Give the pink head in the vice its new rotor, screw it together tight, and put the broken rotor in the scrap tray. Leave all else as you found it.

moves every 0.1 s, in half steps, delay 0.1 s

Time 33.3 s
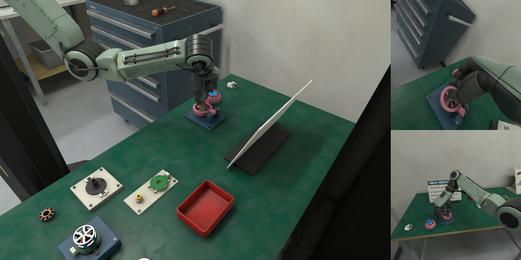C541 R506626438501600502527498596020t525538648i530577650m508578650r487549580e418583425

Rt493495500
Rt492499500
R502498499t494502499
Rt497504499
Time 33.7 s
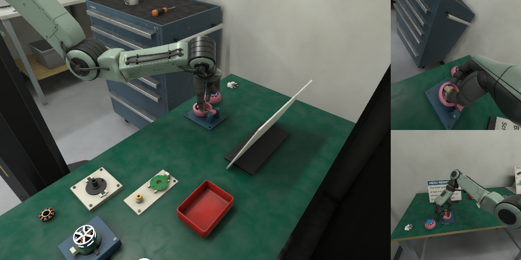C541 R508626436501600502528498596030t520529650i530577650m508578650r487549580e420582424

Rt499505499
Rt500505499
R505500502t501506499
R513500502
R517498507t501507499
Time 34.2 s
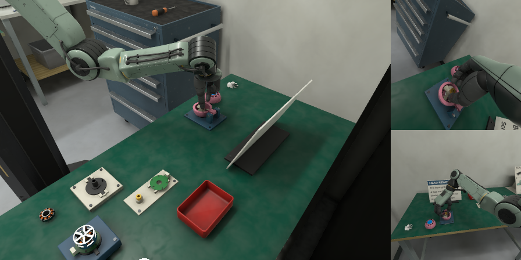C541 R509626435501600502528498596028t517531649i530577650m508578650r487549580e421582424

R515498512t501507499
R511500517t502508499
R504500521t503507499
R497500520t504506499
